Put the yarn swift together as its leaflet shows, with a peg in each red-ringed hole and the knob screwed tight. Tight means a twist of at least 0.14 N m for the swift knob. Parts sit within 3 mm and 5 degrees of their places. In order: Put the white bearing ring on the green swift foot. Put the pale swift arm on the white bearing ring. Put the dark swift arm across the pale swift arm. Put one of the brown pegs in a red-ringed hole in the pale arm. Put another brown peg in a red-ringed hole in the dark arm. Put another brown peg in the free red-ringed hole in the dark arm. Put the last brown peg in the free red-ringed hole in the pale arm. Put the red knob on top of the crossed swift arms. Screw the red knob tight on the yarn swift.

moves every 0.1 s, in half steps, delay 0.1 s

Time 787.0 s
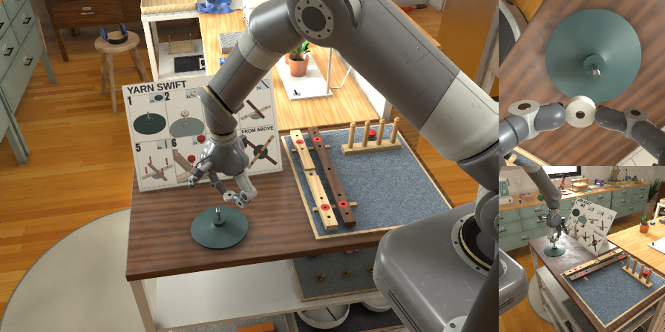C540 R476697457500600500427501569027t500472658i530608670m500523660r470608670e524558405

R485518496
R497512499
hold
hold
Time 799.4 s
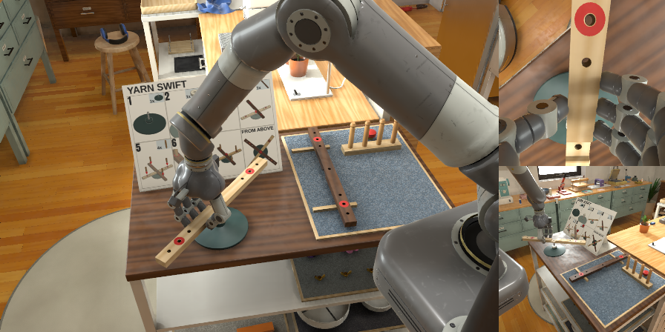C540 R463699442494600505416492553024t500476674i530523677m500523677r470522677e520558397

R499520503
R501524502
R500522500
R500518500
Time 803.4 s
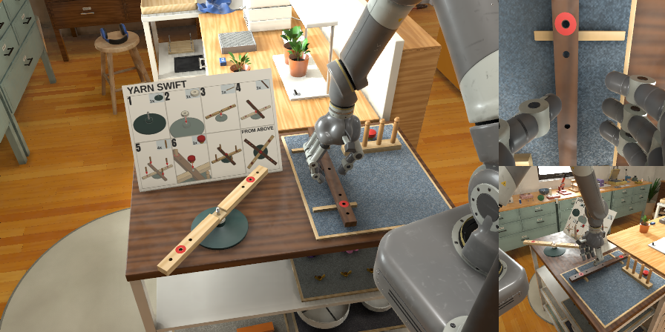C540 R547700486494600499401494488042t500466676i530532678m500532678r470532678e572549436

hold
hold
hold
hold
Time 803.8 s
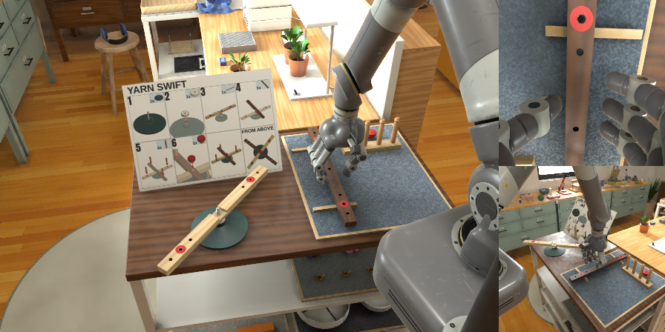C540 R549703487494600499401494487042t500466676i530532678m500532678r470532678e573551437

R504508498
R505518496
R503532496
R501540497
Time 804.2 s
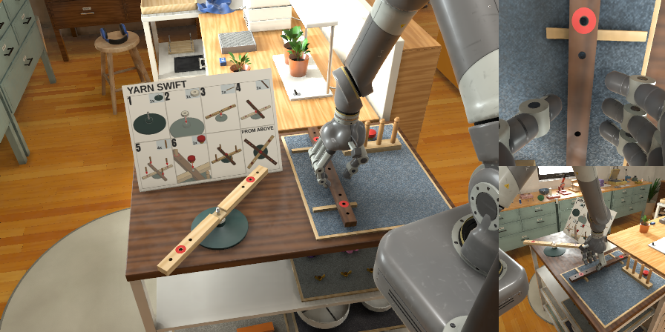C540 R549705487494600499401494487042t500466676i530532678m500532678r470532678e572552438

R501534497
R501522497500500500500
hold
R500502500
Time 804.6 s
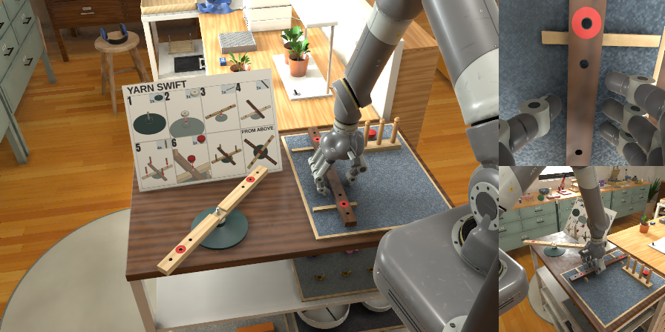C540 R550712486495600499401495487042t500466676i530532678m500532678r470532678e571557442

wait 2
Rt500504500i500496500m500495500r500496500
Rt500512500i500488500m500487500r500488500
Rt500512500i500488500r500488500
Rt500503499i500499499m500498499r500498499
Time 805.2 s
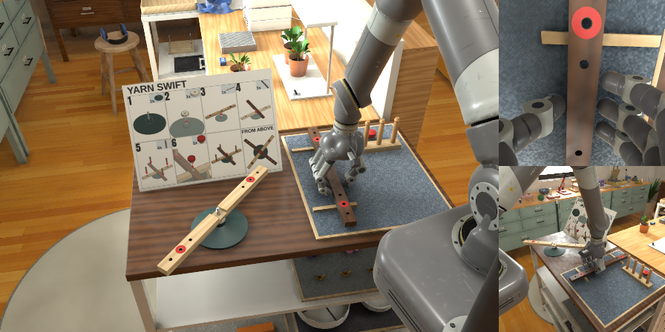C540 R550712486495600499401494487028t500473676i530525678m500524679r470525678e571557442

Rt500509496i500497498m500495497r500497498
Rt500519492i500492497m500490496r500492497
Rt500524490i500488496m500486495r500488496
hold
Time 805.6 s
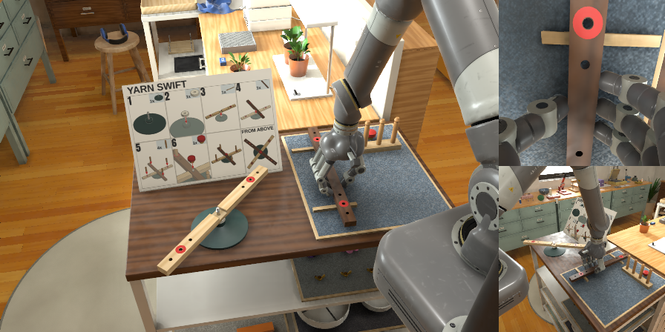C540 R550712486495600499401495487025t500475675i530524677m500523678r470523677e571557442

R500498500i500487496r500488496
R500488500m500486496
R500474500
R500454500t500523491i500488497
R502440499
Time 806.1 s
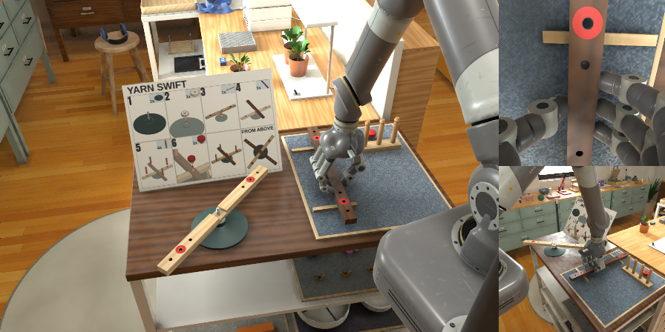C540 R550710486495600499401494487024t500476675i530523677m500523678r470523677e572555441

R502446499
R501464502
R499484503
hold
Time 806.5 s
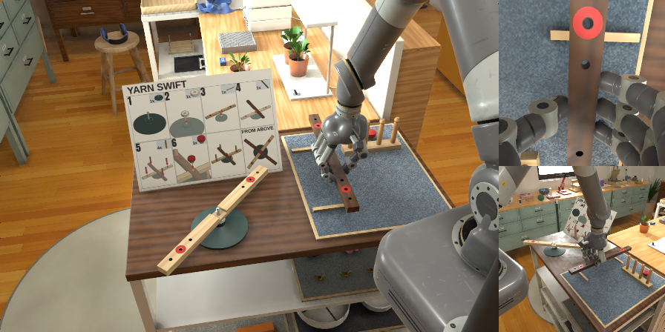C540 R550699486494600499401494487024t500476675i530523678m500523678r470523677e574548435

hold
R500498500
R500496500
R499486498
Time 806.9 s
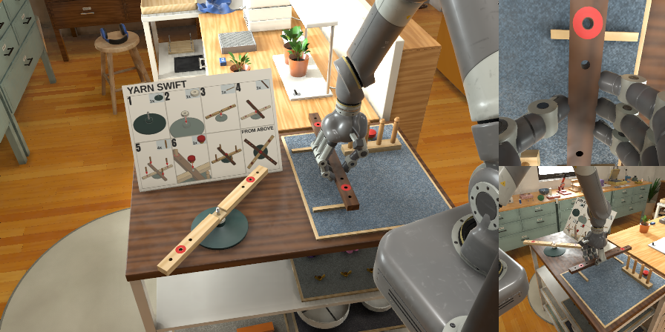C540 R550698486495600499401495487024t500476675i530523678m500523678r470523677e574548435

R498472492
R492456475501494502500
R486448451501486502500
R479458424500480500500
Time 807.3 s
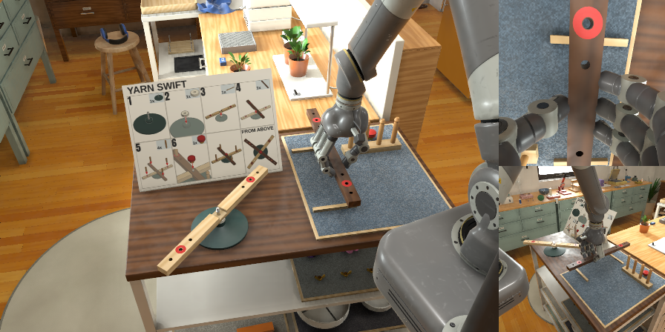C540 R548691482494600499402494483024t500476675i530523678m500523678r470523677e575544430

R471474403500474500500
R460488397500470500500
R450496400500468500500
R432498413500466500500e468488466
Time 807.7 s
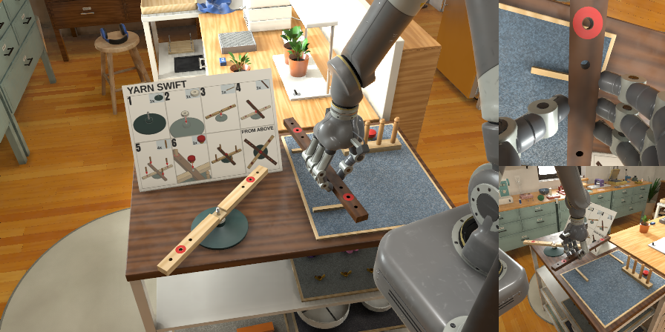C540 R541686461494600498407494463024t500476675i530523678m500523678r470523677e575535418

R414498430498466501500e458498478
R401500454498466501500e455510495
R394502473500468500500
R389500486500470500500
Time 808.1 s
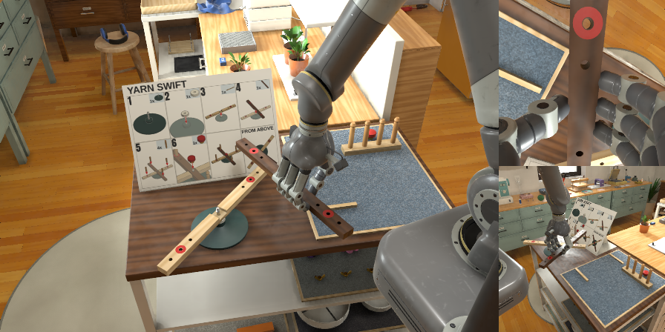C540 R521686448495600497420494440024t500476675i530523678m500523678r470523677e567534413

R387500492498470501500
R388508498499470503500
R394518502499472503500
R412534502501478502500
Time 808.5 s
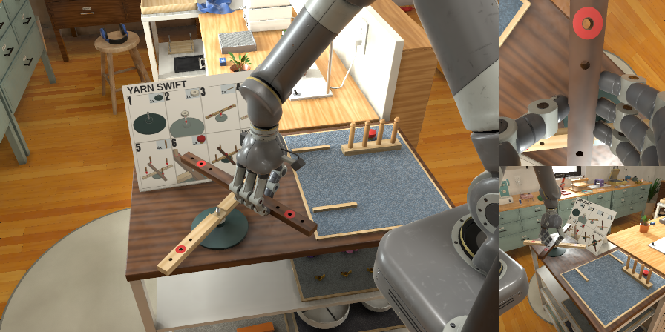C540 R496688446496600495436493423024t500476675i530523678m500523678r470523677e555541417

R433546499501484502500
R463544498502492504500
R489532501502498504500
R503514501
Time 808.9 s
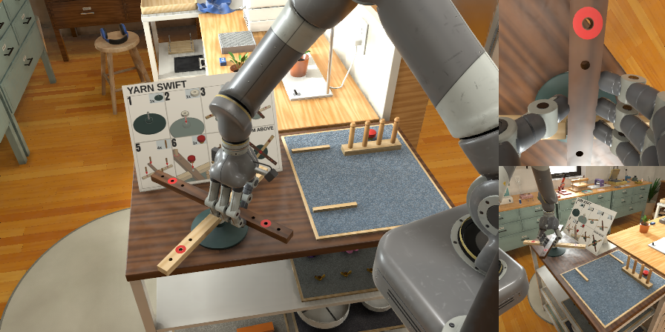C540 R484697446497600494444493417024t500476675i530523678m500523678r470523677e544551422

hold
hold
hold
R503502501
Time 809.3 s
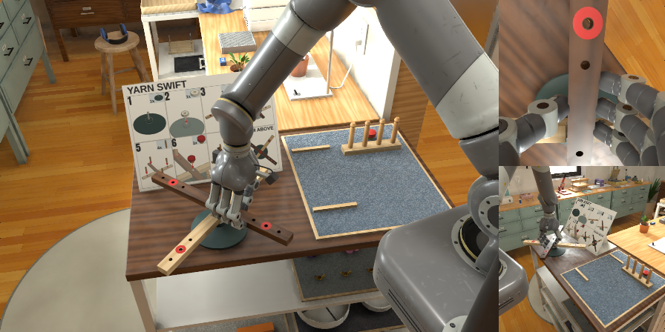C540 R484698446496600494444493417024t500476675i530523678m500523678r470523677e543552422

R503506501501500502500
R503512501
R503514501
R500516500
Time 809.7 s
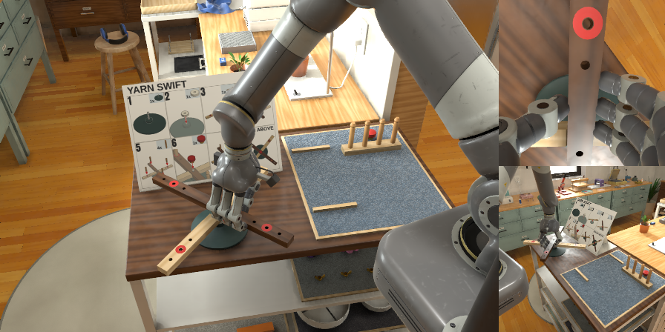C540 R484700446495600494444493417024t500476675i530523678m500523678r470523677e543553423

R500518500
R502522499
R503522501
R501514502t500522491i500487495m500485495
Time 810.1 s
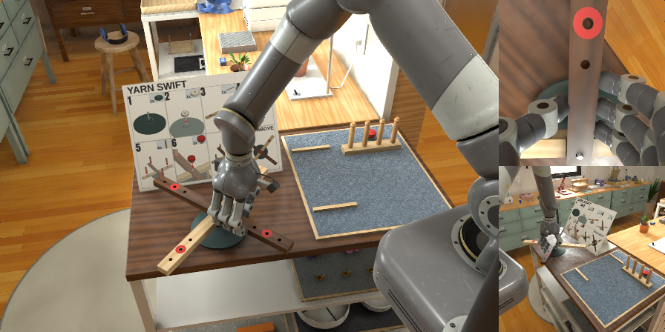C540 R484704446495600495444493417024t500476675i530524678m500523678r470523677e541556425

hold
hold
hold
hold
hold
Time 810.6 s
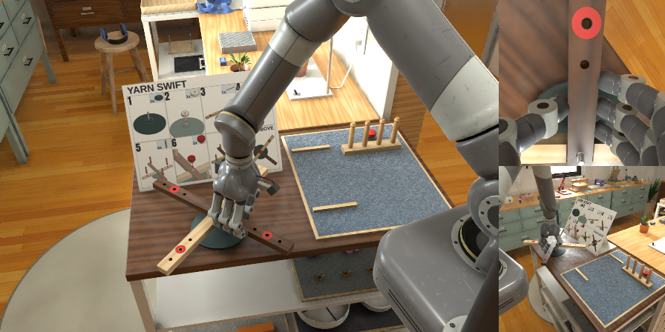C540 R484706446495600495444493417024t500476675i530523677m500523678r470524678e540557425

R500500500499500498500
R500500500498502496500
R500500500498502496500
hold
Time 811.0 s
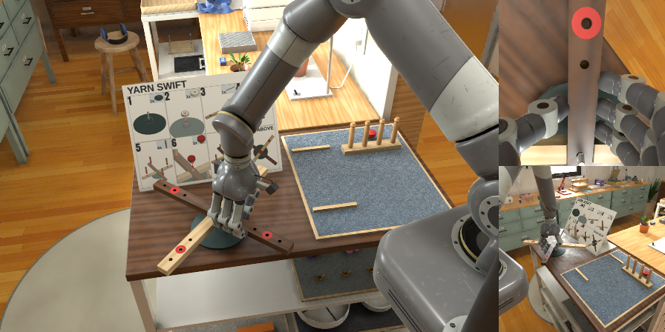C540 R484706446497600494444493418024t500476675i530523677m500523678r470524678e540558425

hold
R500500500499500498500t500517493i500494498m500486495r500493498
Rt500510499i500504503m500497500r500503503
Rt500482508i500541506m500523506r500541506
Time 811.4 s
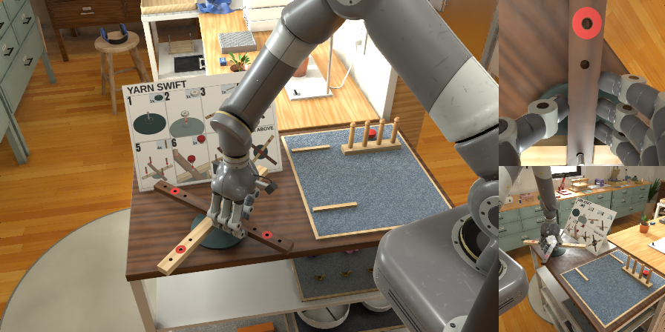C540 R484706446499600493444493417024t500476675i530524677m500523678r470524678e539558425

Rt500451507i500574496m500539506r500574496
Rt500440502i500585479m500551501r500585479
Rt500451495i500559475m500541495r500559475
Rt500472493m500528494
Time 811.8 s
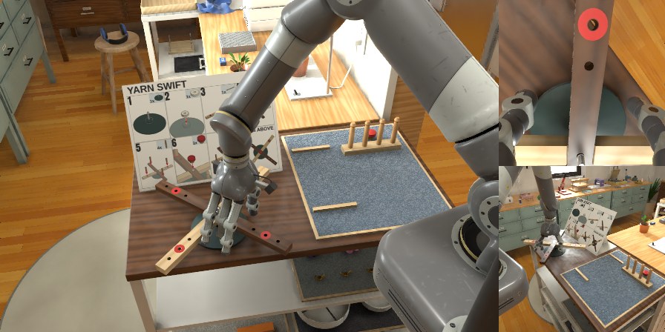C540 R484706446498600493444493418116t500430683i530605671m500569684r470606671e539558425

Rt500485495i500512490m500516496r500511491
Rt500491497m500508498r500505495
Rt500494498
R500496500t500503499m500495500
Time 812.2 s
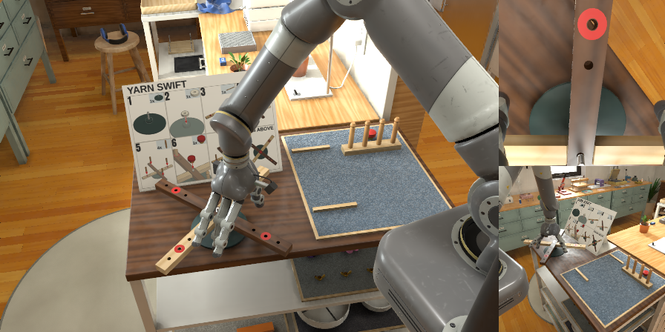C540 R484706446498600493444493418152t500408677i530624657m500590678r470623658e539558425

R498486501t500512500m500488500
R499472503500502500500
R505462506500504500500t500509499m500490499
R517458516500510500500t500507499m500490499
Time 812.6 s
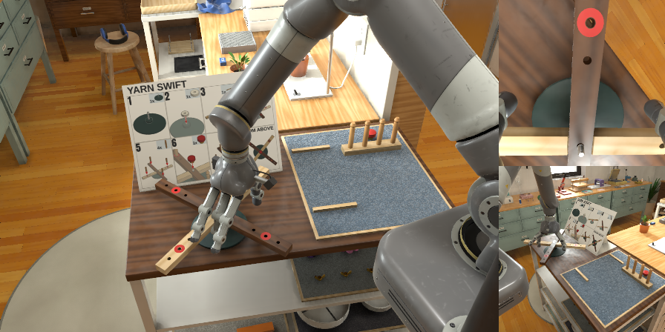C540 R484702447498600493443493418136t500419677i530624657m500578679r470624657e540556424

R539460539500522500500t500507499m500489499
R562468561500536500500t500507500m500489500
R577478574500544500500t500507500m500488500e544478508
R584484578500546500500t500507499m500487500e543484511
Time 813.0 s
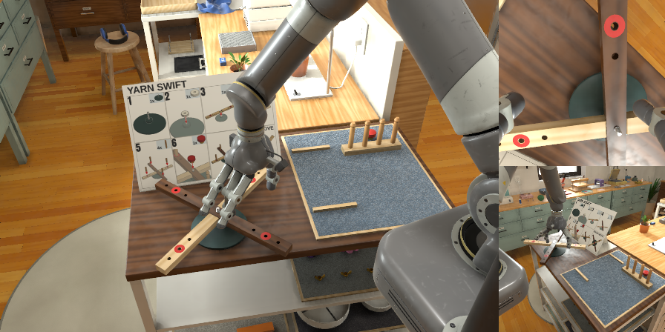C540 R494694457497600494427494432114t500427676i530624657m500565678r470624657e548550424

R583486580500548500500t500508499m500488500e541490516
R582488583500548500500t500508500m500488500e537494518
R583492585500548500500t500509500m500488500e534500519
R583492585500548500500t500510500m500488500
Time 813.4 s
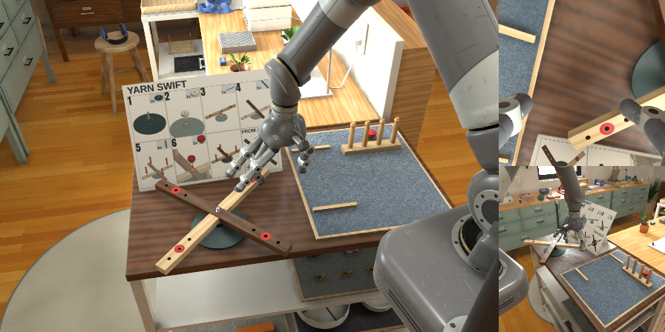C540 R513691475494600496407493464090t500436676i530624657m500549678r470624657e557547427

R583492580500548500500t500510500m500488500
R581490581502548499500t500510500m500488500
R580490579502548499500t500509500m500488500
R579490582502550499500t500512500m500490500
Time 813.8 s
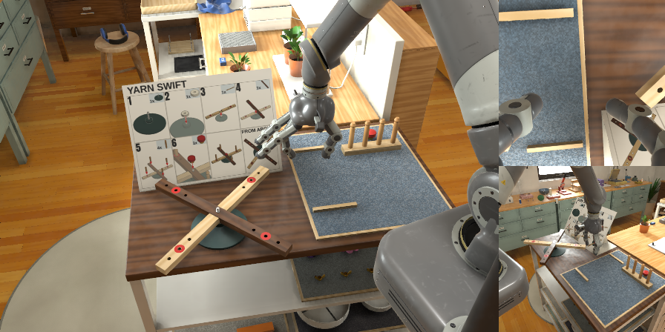C540 R531689494493600499400493501064t500447676i530624657m500535678r470624657e565549432

R581490581502548499500t500512500m500495500
R583492580500548500500t500512500m500497500
R583492582501548502500t500512500
R581492581502546499500t500512500
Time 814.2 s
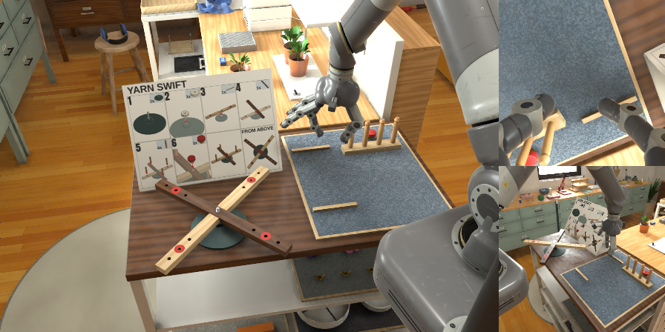C540 R550687512493600501408493539044t500460676i530624657m500527678r470624657e570552438

R573492574502542499500t500503499i500499501m500494499r500499501
R561494562502536499500t500509497i500497503m500482494r500496503
R545496543502526499500t500503499i500500501m500497499r500500501
R525498526502516499500t500510498i500497503m500492497r500497503
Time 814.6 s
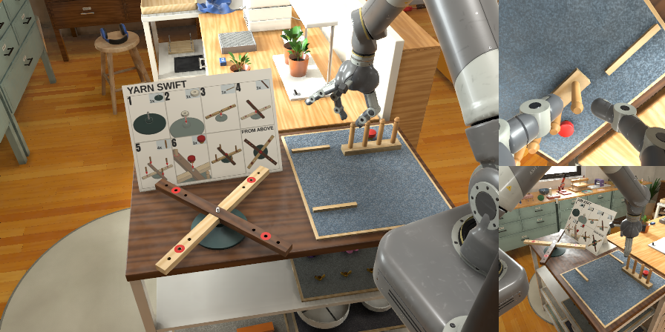C540 R565685527494600503424493565023t500470675i530623658m500516675r470622658e574558444

R510498511t500501501i500501499m500511503r500502499
hold
Rr500502498
hold
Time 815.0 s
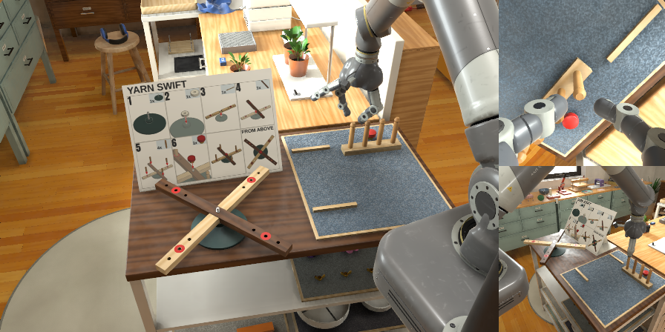C540 R567685530495600504427493568029t500472675i530624658m500524677r470624657e575560446

R500502500t500499501
R501512502
R501528502
R500548500e492524515
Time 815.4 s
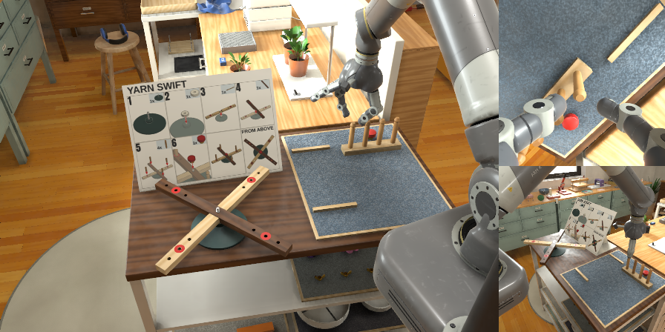C540 R567687530495600504427493568032t500471676i530624657m500526678r470624657e575560446

R501556497
R499546498
R500530500
R500514500
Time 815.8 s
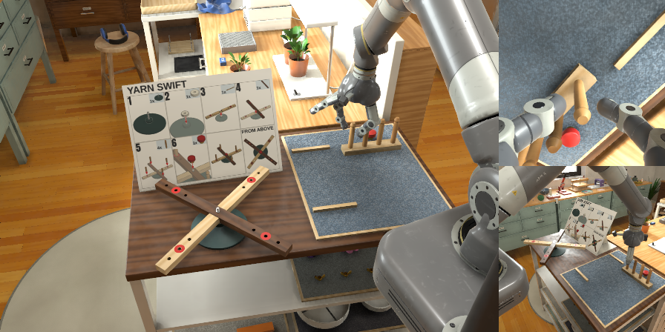C540 R567698530495600504427493568032t500471676i530624657m500526678r470625657e574566450

hold
hold
Rt500501500
Rt500505500m500496501
Rt500505500
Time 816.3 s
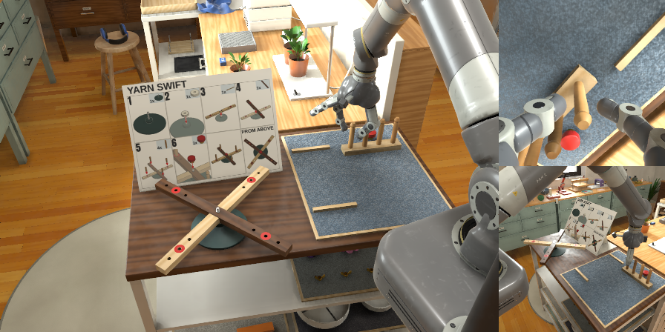C540 R567699530495600504427493568031t500472676i530624657m500526678r470625657e574567450

Rt500505500m500495500
Rt500505500m500494500
Rt500505500m500494500
Rt500505500m500494500
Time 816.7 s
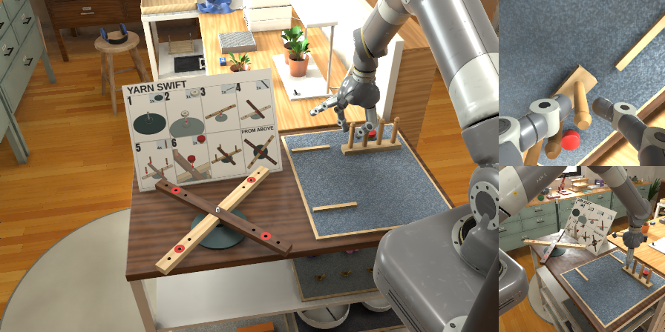C540 R567699530495600504427493568019t500478676i530624657m500520678r470625657e574567450

Rt500505500m500494500
Rt500505500m500494500
Rt500503499m500495498r500499501
Rt500506497i500495505m500489495r500494505
Rt500510495i500493506m500483491r500493506
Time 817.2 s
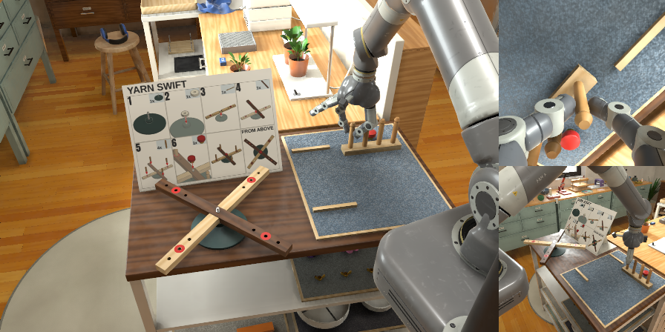C540 R567699530495600505427493568011t500481676i530624657m500516679r470624657e574567450

Rt500511495i500493506m500483492r500492506
R502492499t500512496i500490508m500482493r500492506
R502480499i500494505r500492506
R503460501i500496503r500492505
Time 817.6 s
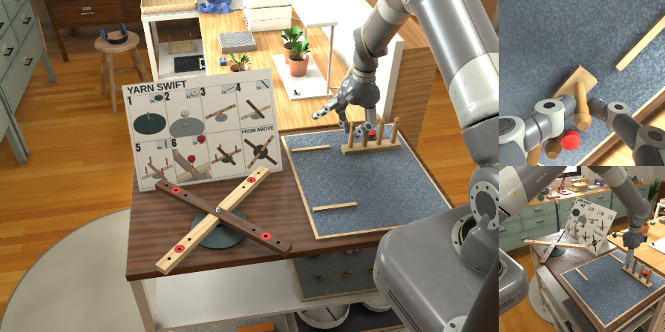C540 R567698530495600504427493568009t500482675i530614666m500515678r470615664e574567450

R504442503i500497502m500482492r500492505
R503442501r500492505
R500456500r500492505
R498476501i500499501r500492504
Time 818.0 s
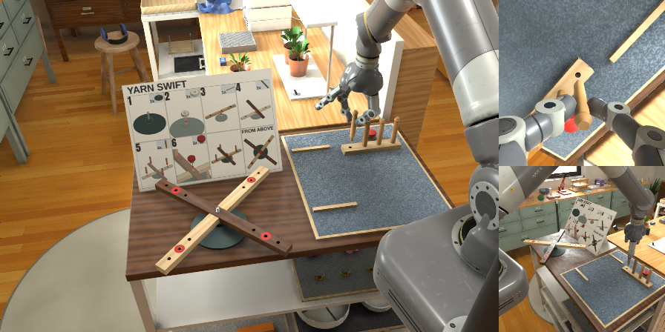C540 R568687530495600505427493568009t500482676i530609670m500515678r470605671e575561446

hold
R500500500r500495502
hold
hold
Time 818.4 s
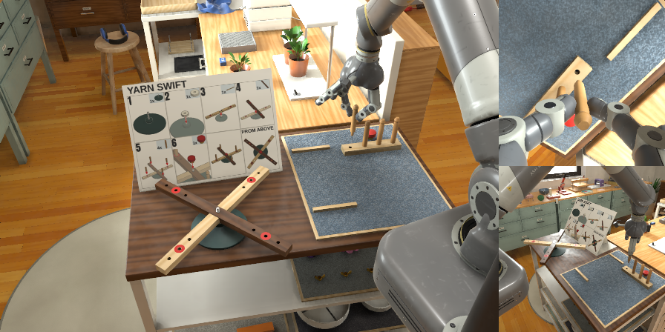C540 R568684530495600505427493568009t500482676i530607671m500515678r470597675e575559445

R494498492
R485496483
R464494466
R439494447
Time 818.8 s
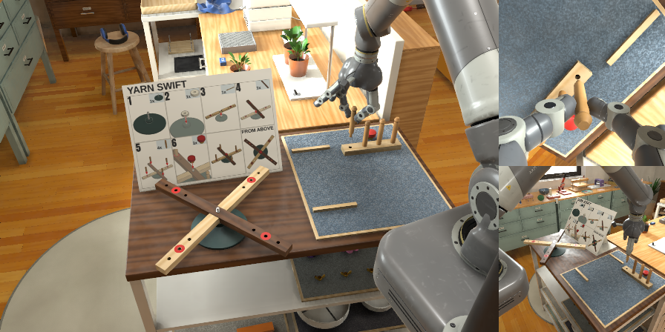C540 R565684527495600505427493568009t500482676i530606671m500515678r470596676e574558444

R423496431
R415494423
R412492422
R409494421
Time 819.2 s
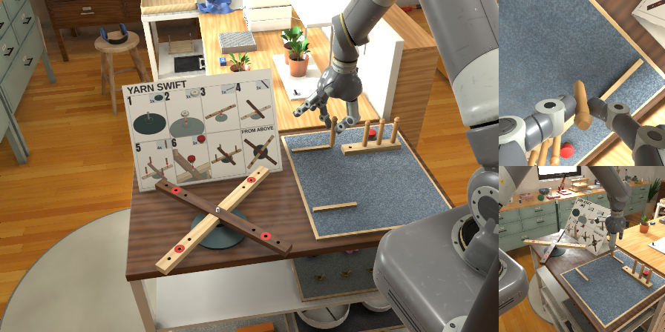C540 R547683512495600505427493568009t500482676i530606671m500515678r470596676e567551435

R411494421e454478451
R414494421
R412492422
R410492423
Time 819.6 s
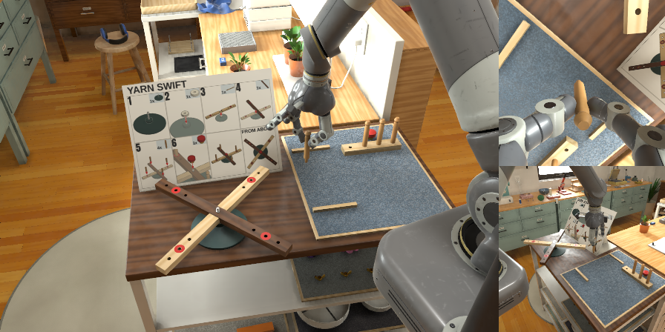C540 R528681494495600505427493568009t500482676i530606671m500515678r470596676e557545424

R410494423
R412496422
R413494424
R414496421
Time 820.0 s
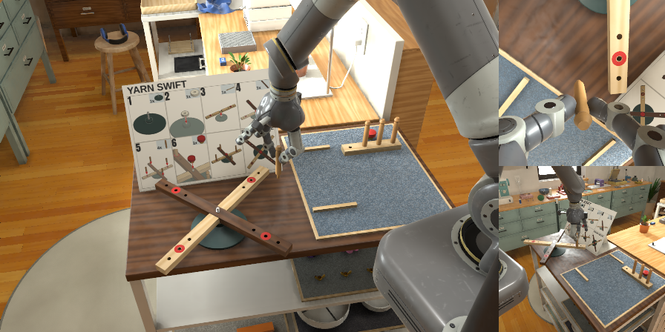C540 R508680477495600505427493568009t500482676i530606671m500515678r470596676e549543414

R414498421
R412498422
R412496422
R415494419
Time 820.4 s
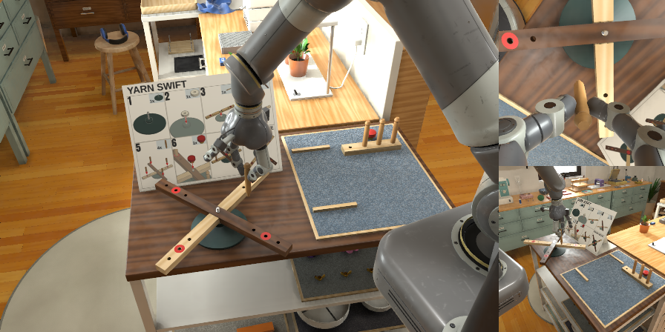C540 R488679459495600505427493568009t500482676i530606671m500515678r470596676e542542404

R415494419e462508452
R413494420
R411496421
R415498423
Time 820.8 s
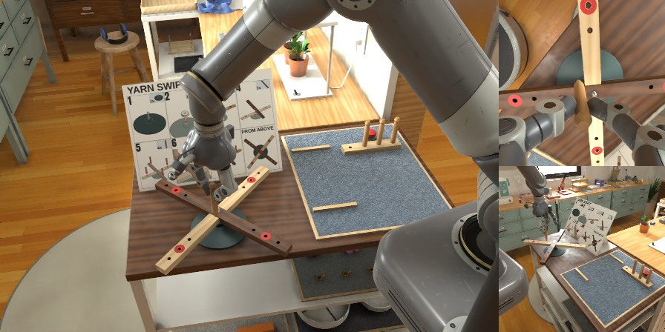C540 R468678441495600505427493568009t500482676i530606671m500515678r470596676e533544394

R423504431
R434512441
R453520462
R477524484
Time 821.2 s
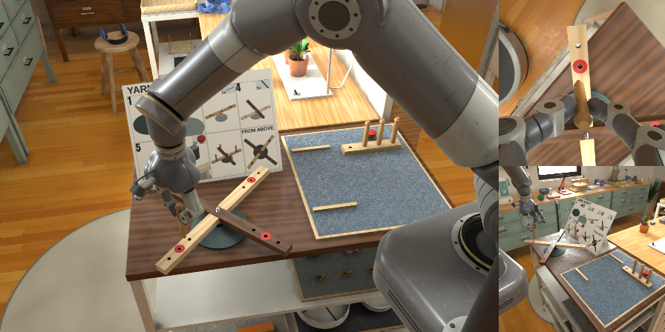C540 R452680426495600505427493568009t500482676i530606671m500515678r470596676e525549387

R494520496
hold
R500500500
hold
hold
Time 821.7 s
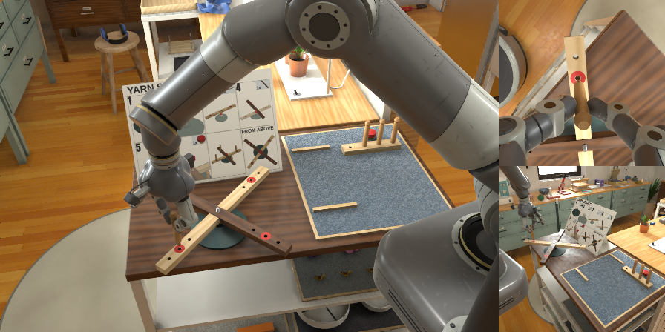C540 R450683425495600505427493568009t500482676i530606671m500515678r470596676e522552386

R500502500
R498506496
R498510496
R499514498
R500514500
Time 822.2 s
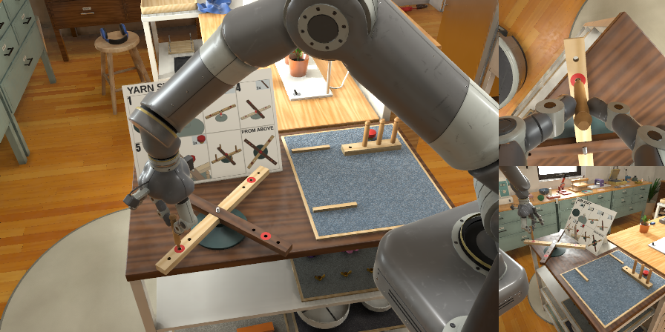C540 R450684425495600504427493568009t500482676i530606671m500515678r470596676e522553386

R500514500
R500516500
R500520500
R501516502
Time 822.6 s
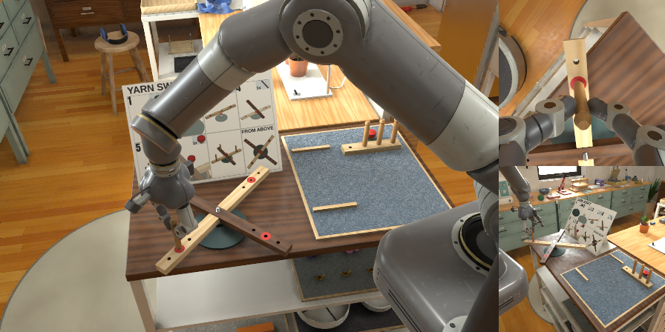C540 R450688425495600505427493568009t500482676i530606671m500515678r470596676e520555387

hold
R500500500
hold
Rm500483493r500499501
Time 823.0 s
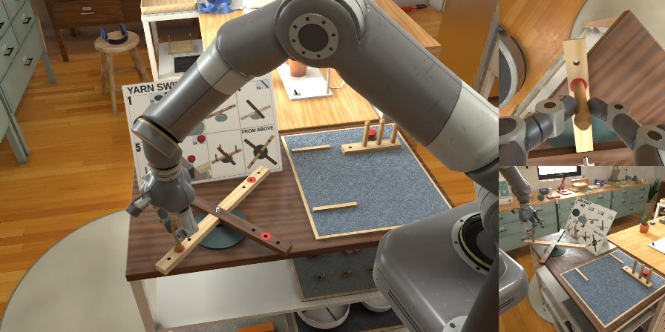C540 R450690425495600504427493568009t500482676i530606671m500515678r470596676e519556387

Rt500505498m500492497r500499500
Rt500499500i500501500m500500501r500500499
Rt500498500m500501500r500501500
Rt500497500m500502500r500501500
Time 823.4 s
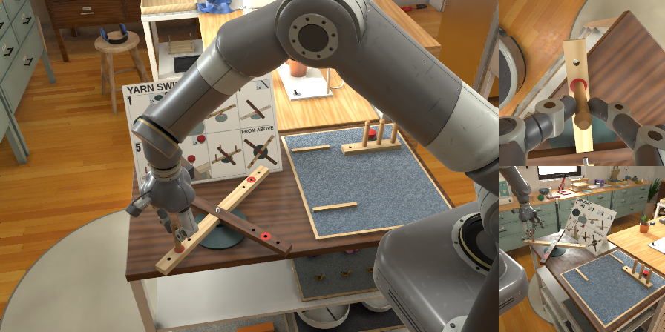C540 R450690425495600504427493568011t500482676i530606671m500516679r470594676e519556387

Rt500496500i500500501m500503499
Rt500491500i500506496m500509499r500509495
Ri500510492m500509500r500517491
Ri500509494m500507500r500517490
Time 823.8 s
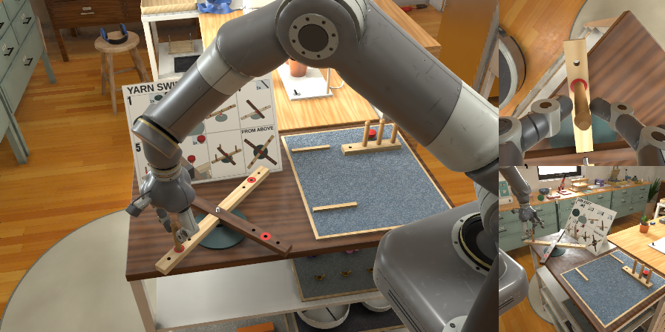C540 R450690425495600504427493568020t500477676i530606671m500520678r470598675e519556387

Ri500514489r500516489
Rr500512490
R500492500r500509492
R498482501i500505495
